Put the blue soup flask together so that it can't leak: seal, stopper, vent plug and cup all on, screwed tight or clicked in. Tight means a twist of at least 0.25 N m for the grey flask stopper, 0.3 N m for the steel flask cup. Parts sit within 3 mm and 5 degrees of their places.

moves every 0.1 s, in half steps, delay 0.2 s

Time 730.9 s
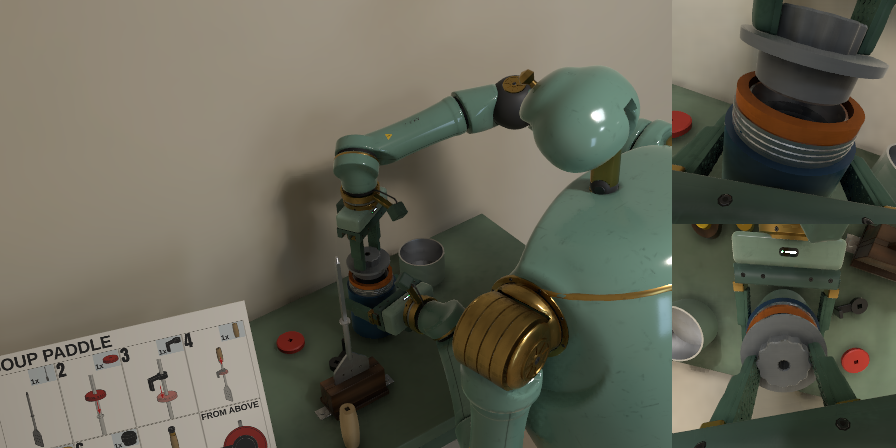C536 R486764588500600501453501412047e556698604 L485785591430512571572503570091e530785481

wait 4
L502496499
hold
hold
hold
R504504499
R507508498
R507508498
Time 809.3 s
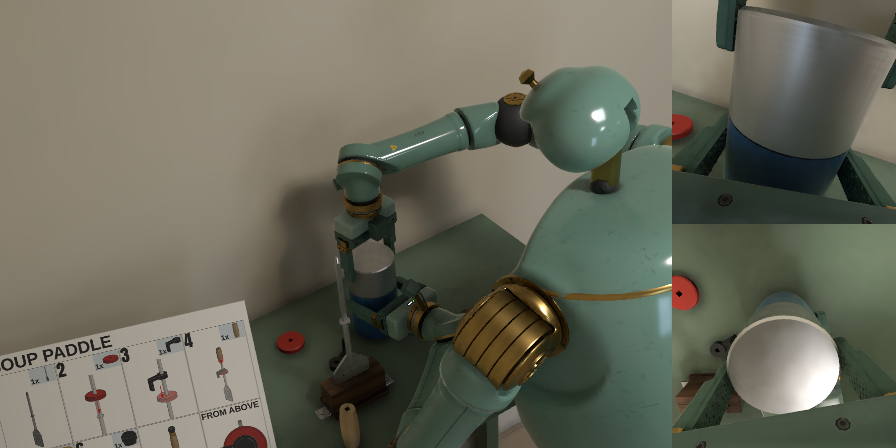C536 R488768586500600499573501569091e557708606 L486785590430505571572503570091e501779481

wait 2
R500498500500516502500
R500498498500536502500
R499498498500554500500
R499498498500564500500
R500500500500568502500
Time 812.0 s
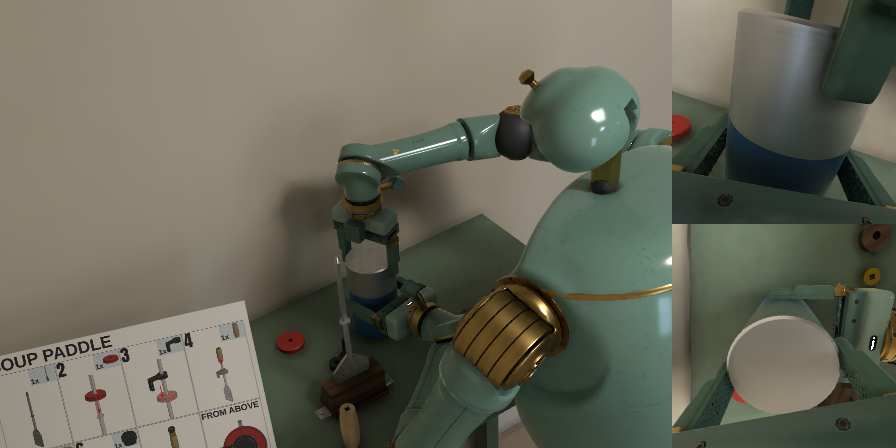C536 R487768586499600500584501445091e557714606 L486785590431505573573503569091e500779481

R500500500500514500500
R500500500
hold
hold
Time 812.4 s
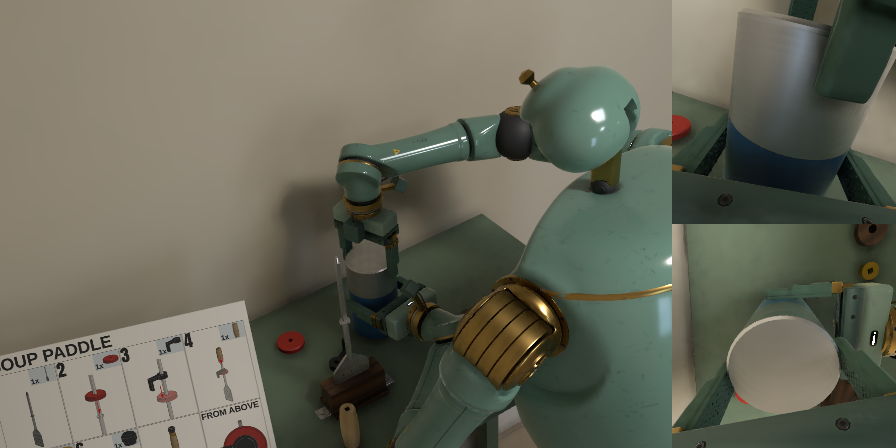C536 R487768586499600500580501440091e558715606 L486785590431505573573503568091e500779481

R500500500502510500500
R500500500502516500500
hold
hold
hold
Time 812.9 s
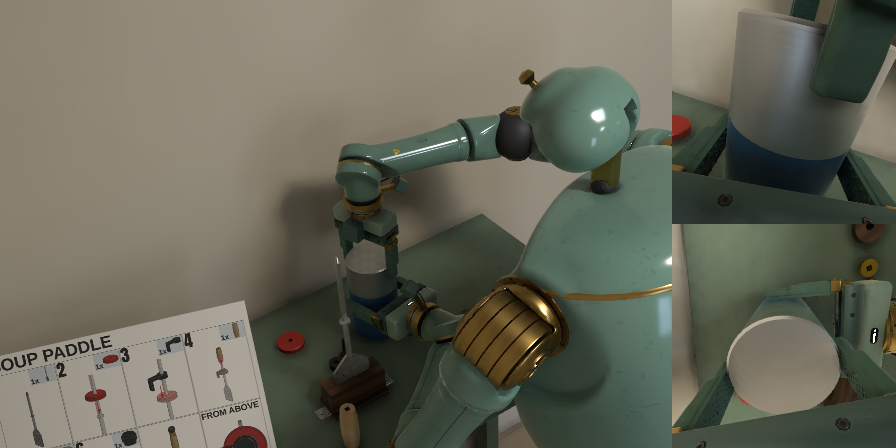C536 R487768586499600500577501437091e557715606 L486785590431505573573503568091e500779481

hold
R500500500500512500500
R500500498500518500500
hold
hold
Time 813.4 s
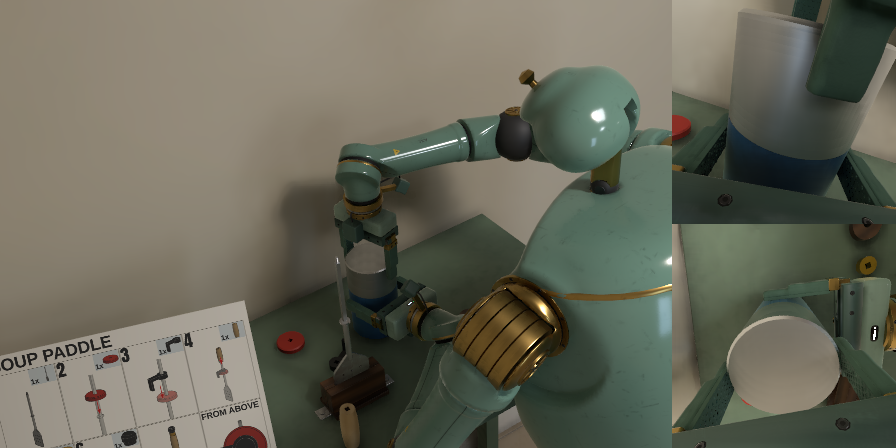C536 R487768586499600500575501434091e557715606 L486785590431505573573503568091e500779481

R500500500500506500500
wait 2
R502498500500512500500
R502498500500518500500
hold
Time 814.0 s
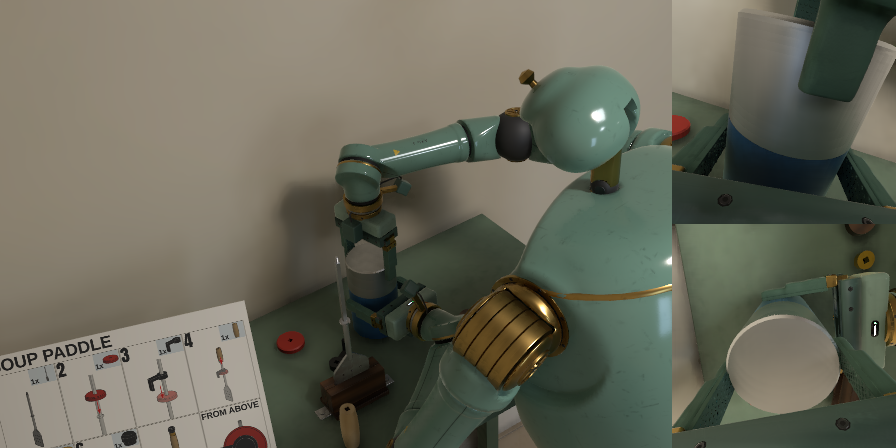C536 R487768586499600501573501431091e557715606 L486785590432505573573503568091e500779481

hold
R500498498500508500500
hold
hold
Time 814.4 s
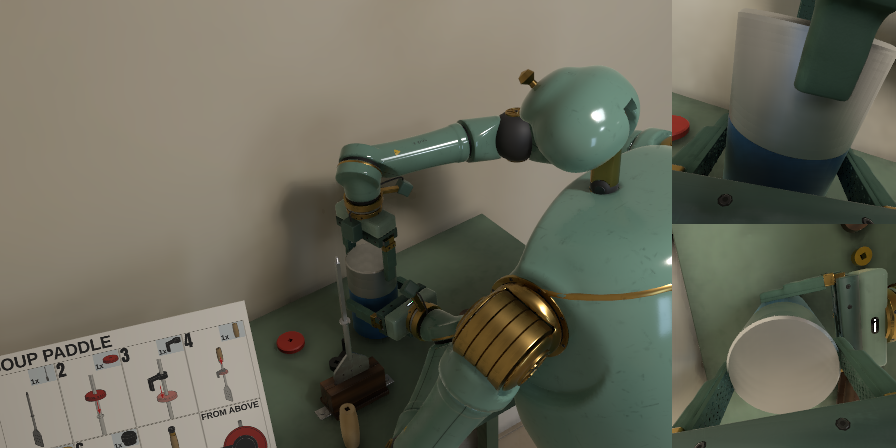C536 R487768586499600501569501428091e558716606 L486785590432505573574503568091e499778480

R500500498500502500500
R502500499500500500514
hold
hold
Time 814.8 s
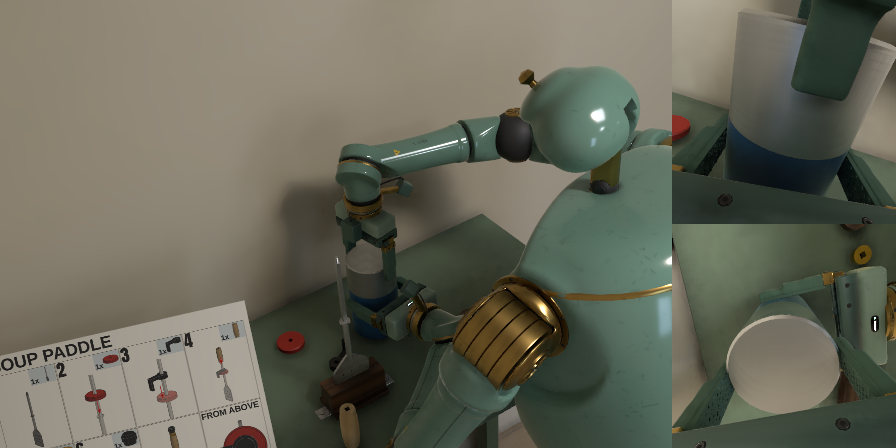C536 R487768586499600501569501427091e557716606 L486785590432505573573503568091e500779481

R500498500
hold
hold
hold
L502500500500500500519
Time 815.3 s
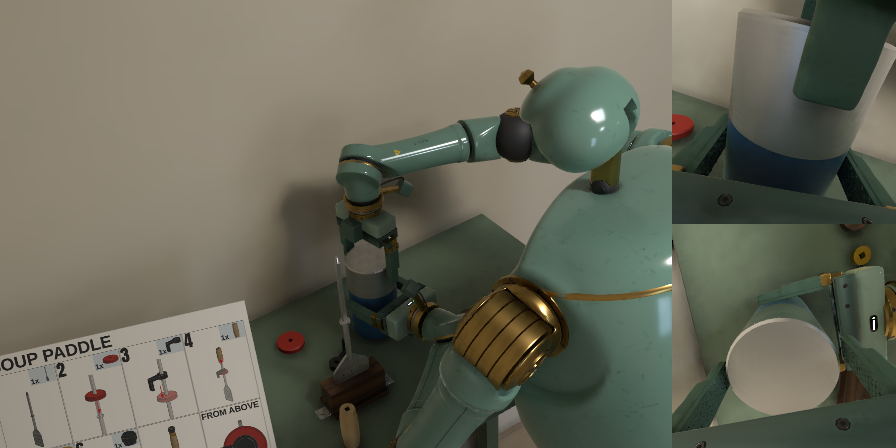C536 R487768586499600501568501427105e558716606 L486785590430505571572503570091e501779481

hold
hold
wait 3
R500484498 L511498488
R502466499500500500503 L522496477
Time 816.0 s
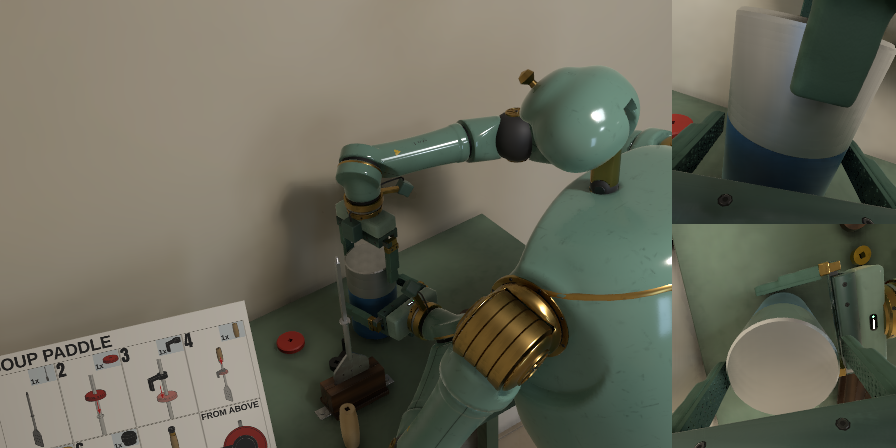C536 R487768586499600501568501427105e558716606 L486785590430505571572503570110e501779481

R502446500 L533494465
R505436505500500500504 L539494458
R512436509 L539498456
R524444510 L539498456
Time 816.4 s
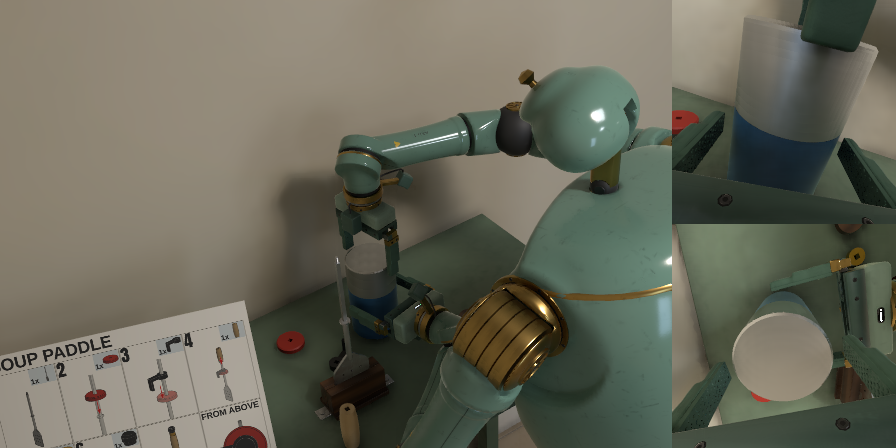C536 R487762586499600501568501427108e558712606 L490784586430505572572503570110e502780478

R540454514 L537494458501502502500
R552460517 L533492457501506502500e497498462
R557462518 L528486453503510503500e480492454
R558464516 L526482451505514503500
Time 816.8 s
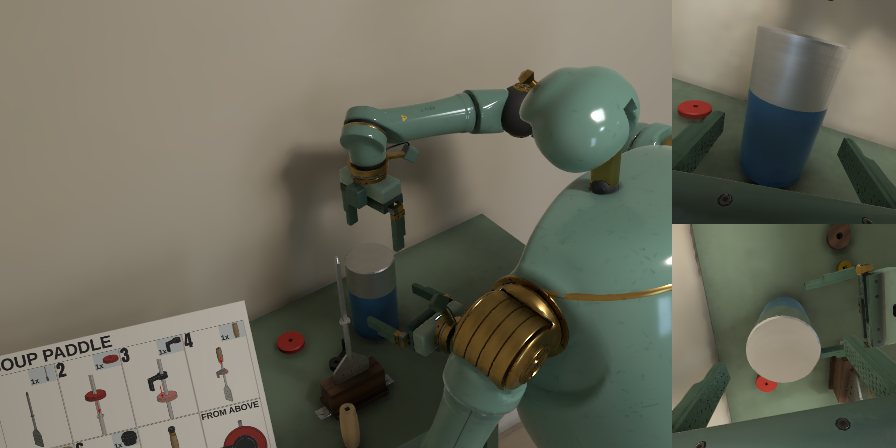C536 R492750588498600501569502427110e561705610 L498783576431505572572503569110e506782470

R558470516 L526478451507518506500
R559476518 L523478454507518506500
R566482518 L519482463505514503500
R568484518 L514488475505510503500
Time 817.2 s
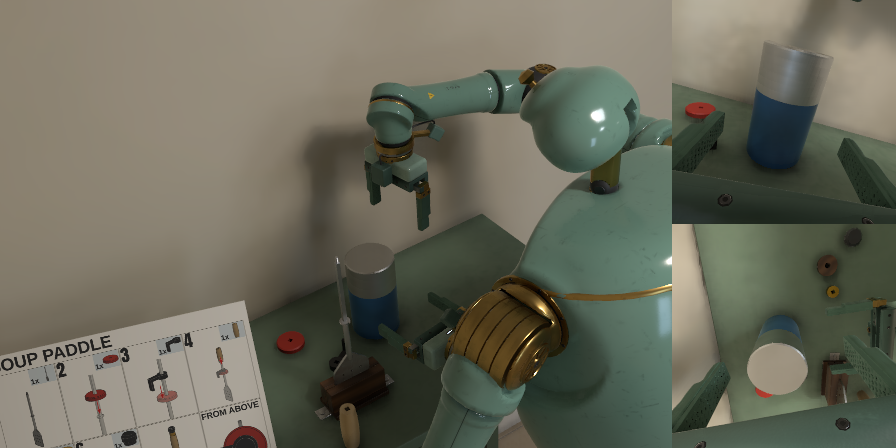C536 R503743592498600501568502427110e571701618 L504780566438501578578503562110e501779460

R570484517 L510494486
R570486517 L503498495
R568488518
R567490520
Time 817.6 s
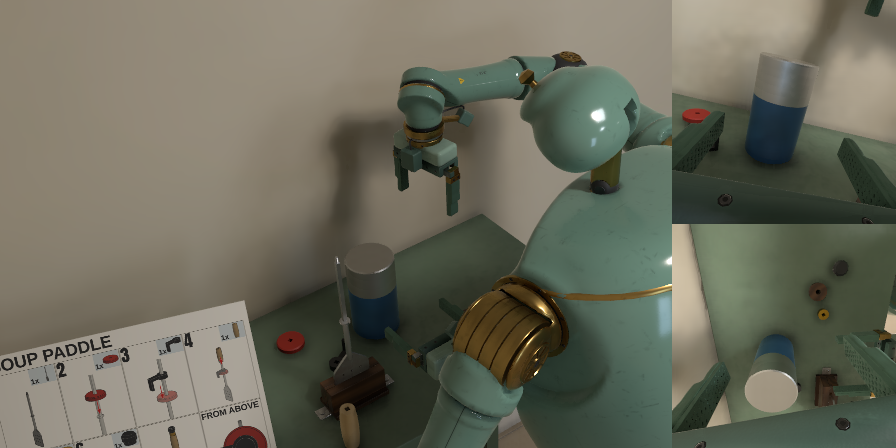C536 R517740596498600501568502427110e583700625 L507778560444497583583503556110e498777453

R567490520
R563490519
R552492513
R537496507
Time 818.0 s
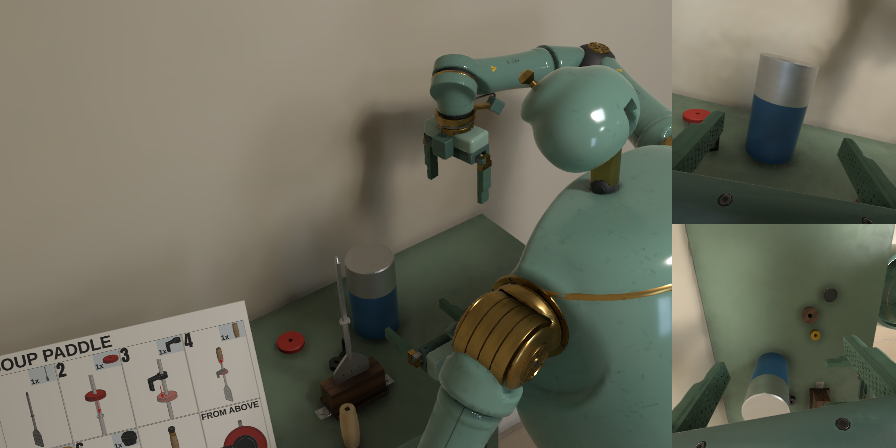C536 R531737600498600501568502427110e596699630 L507778560444497583583503556110e498777453

R518498502
R506498499
hold
hold
